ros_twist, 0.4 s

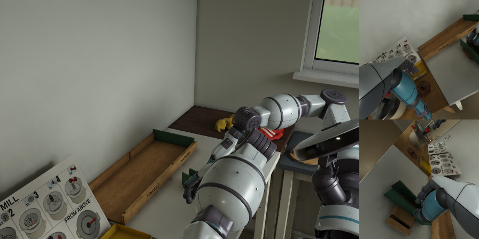R 604 -223 946, 33 -11 -94, 31 95 0, 17, tips 21 39 153, 30 76 154, 6 77 154. L 471 164 1089, -1 0 -100, -100 0 1, 119, tips 21 14 152, 30 -130 154, 6 -130 154. Base. Camera 140 1116 1803, 39 -83 -41, -90 -43 1

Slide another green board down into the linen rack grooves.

right_twist: {linear: {x: -0.020, y: 0.013, z: -0.035}, angular: {x: 0.00, y: 0.00, z: 0.00}}
right_gripper: {position: 0.017}
right_thumb: {thumb_x: 0.000, thumb_y: 0.000, thumb_z: 0.000}
right_index: {index_x: 0.000, index_y: 0.000, index_z: 0.000}
right_middle: {middle_x: 0.000, middle_y: 0.000, middle_z: 0.000}
left_twist: {linear: {x: 0.000, y: 0.000, z: 0.000}, angular: {x: 0.00, y: 0.00, z: 0.00}}
left_gripper: {position: 0.119}
left_thumb: {thumb_x: 0.000, thumb_y: 0.000, thumb_z: 0.000}
left_index: {index_x: 0.000, index_y: 0.000, index_z: 0.000}
left_middle: {middle_x: 0.000, middle_y: 0.000, middle_z: 0.000}
cmd_vel: {linear: {x: 0.000, y: 0.000}, angular: {z: 0.000}}
